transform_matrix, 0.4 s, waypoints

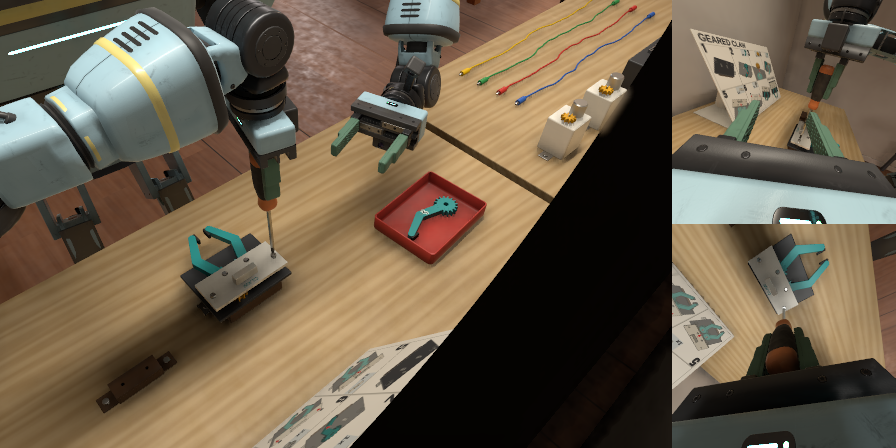R 376 123 213, 0 0 -100, -99 15 0, 29. L 394 271 200, 42 -91 0, -91 -42 0, 66. Base. Camera 838 -115 688, -53 42 -74, 60 80 2
right matrix: -0.152 -0.988 0.002 0.376 -0.988 0.152 0.000 0.123 0.000 -0.002 -1.000 0.213; gripper: 0.029
left matrix: 0.002 -0.907 0.421 0.394 0.001 -0.421 -0.907 0.271 1.000 0.002 0.000 0.200; gripper: 0.066
base: 0.000 0.000 0.000

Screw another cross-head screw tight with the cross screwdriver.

right matrix: -0.153 -0.988 0.002 0.374 -0.988 0.153 0.000 0.124 0.000 -0.002 -1.000 0.206; gripper: 0.000
left matrix: 0.002 -0.907 0.421 0.395 0.001 -0.421 -0.907 0.271 1.000 0.002 0.000 0.200
